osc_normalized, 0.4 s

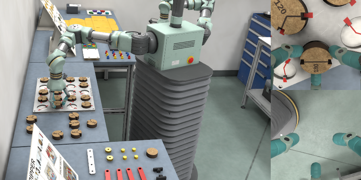R 432 -237 179, 0 0 -100, 27 -96 0, 59, tips 0 -38 147, 33 19 147, -33 19 146. L 129 642 35, 0 0 -100, -35 -94 0, 45, tips 0 31 146, 26 -15 146, -26 -15 146. Base. Camera -1297 1136 932, 73 -50 -47, -53 -84 8

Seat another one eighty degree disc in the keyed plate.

[0.000, 0.000, 0.000, 0.000, 0.000, 0.000, 0.17, 0.000, 0.000, 0.000, 0.000, 0.000, 0.000, 0.000, 0.000, 0.000, -0.006, 0.000, -0.030, 0.000, 0.000, 0.000, 0.58, 0.000, 0.000, 0.000, 0.000, 0.000, 0.000, 0.000, 0.000, 0.000, 0.000, 0.000, 0.000]
